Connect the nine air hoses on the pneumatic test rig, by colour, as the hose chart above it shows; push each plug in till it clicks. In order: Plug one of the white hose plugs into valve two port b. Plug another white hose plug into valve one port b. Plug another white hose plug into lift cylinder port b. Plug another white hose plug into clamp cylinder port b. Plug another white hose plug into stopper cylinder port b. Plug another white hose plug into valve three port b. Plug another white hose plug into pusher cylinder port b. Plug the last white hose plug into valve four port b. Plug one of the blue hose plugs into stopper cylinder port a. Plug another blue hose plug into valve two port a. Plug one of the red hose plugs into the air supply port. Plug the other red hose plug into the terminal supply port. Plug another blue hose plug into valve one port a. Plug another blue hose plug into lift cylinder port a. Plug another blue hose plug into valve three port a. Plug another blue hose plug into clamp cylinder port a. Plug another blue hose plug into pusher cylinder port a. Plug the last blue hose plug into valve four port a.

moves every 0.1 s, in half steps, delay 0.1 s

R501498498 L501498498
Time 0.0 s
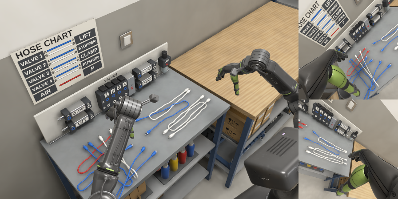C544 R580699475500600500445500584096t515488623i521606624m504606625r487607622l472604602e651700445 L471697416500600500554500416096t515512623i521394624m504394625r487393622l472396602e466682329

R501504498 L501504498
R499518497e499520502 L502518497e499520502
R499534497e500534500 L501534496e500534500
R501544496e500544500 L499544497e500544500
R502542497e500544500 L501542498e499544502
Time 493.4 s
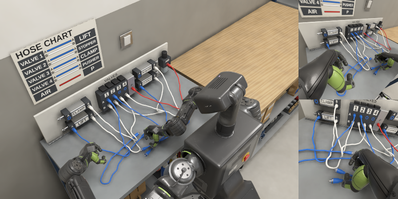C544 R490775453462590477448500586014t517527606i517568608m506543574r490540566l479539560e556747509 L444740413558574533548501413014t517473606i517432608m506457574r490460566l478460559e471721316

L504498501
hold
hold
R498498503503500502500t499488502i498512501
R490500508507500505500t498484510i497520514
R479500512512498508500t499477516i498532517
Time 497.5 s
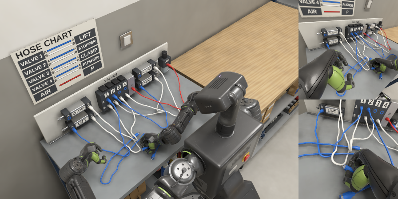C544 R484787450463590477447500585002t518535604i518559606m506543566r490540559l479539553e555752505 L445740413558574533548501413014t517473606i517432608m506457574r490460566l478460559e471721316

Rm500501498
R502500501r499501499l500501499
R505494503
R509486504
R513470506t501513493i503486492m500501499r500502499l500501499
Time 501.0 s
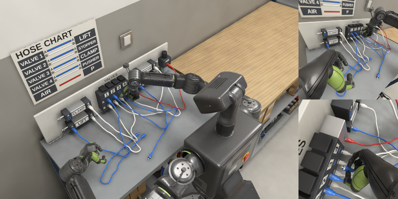C544 R453761521430571494557560556002t517534606i519558607m506545562r490543556l478542550e547725508 L444741413558574533548501413014t517473606i517432608m506457574r490460566l478460559e471721316

Rt504514493i503487491
R503498502t503509495i502491494
Rt502506497i501494496
hold
Rt501506498
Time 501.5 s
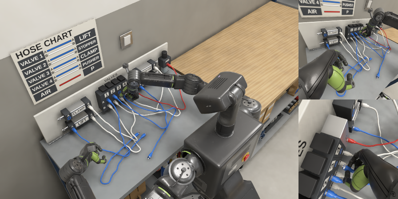C544 R452762521430571494556560556003t518534606i518558607m506545562r490543556l478542550e546726507 L445740413558574533548501413014t517473606i517432608m506457574r490460566l478460559e471721316

hold
hold
hold
hold
hold
hold
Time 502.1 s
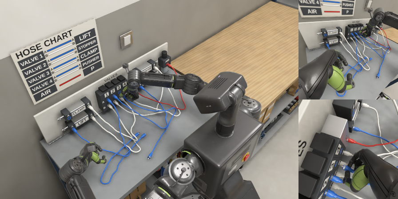C544 R452761521430571494556560557003t518534606i518558607m506545562r490543556l478542550e546726507 L444740413558574533548501413014t517473606i517432608m506457574r490460566l478460559e471721316

hold
hold
hold
hold
hold
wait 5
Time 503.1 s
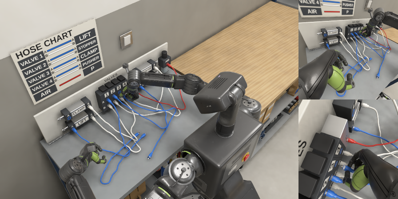C544 R452761521430571494556560557003t518534606i518558607m506545562r490543556l478542550e546725507 L444740413558574533548501413014t517473606i517432608m506457574r490460566l478460559e471721316

hold
hold
hold
hold
hold
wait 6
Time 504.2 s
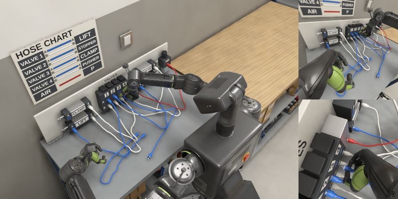C544 R452761521430571494556560557003t518534606i518558607m506545562r490543556l478542550e546726507 L444740413558574533548501413014t517473606i517432608m506457574r490460566l478460559e471721316

hold
R499496504497496498500
R496496509495490494500
R497494512493488493500
R498494511493490493500
R501494506495494497500
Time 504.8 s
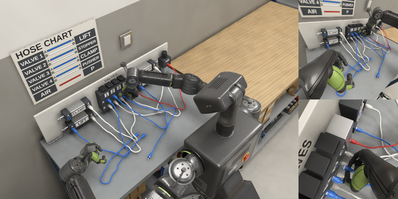C544 R451761523434574486555560558003t518534606i518558607m506545562r490543556l478542550e543723505 L444741413558574533548501413014t517473606i517432608m506457574r490460566l478460559e471721316

R503498502498498499500
R504498501
R503498499
R501498503
R497498505
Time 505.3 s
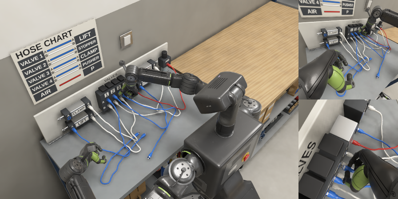C544 R451761524435574484555560558003t518534606i518558607m506545562r490543556l478542550e543722504 L445740413558574533548501412014t517473606i517432608m506457574r490460566l478460559e471721316

R499496504e493482495
R502494501
R503492502t501507496i502492496
R502494501t501509495i502490495
R501492503t501511494i502489494e493486495
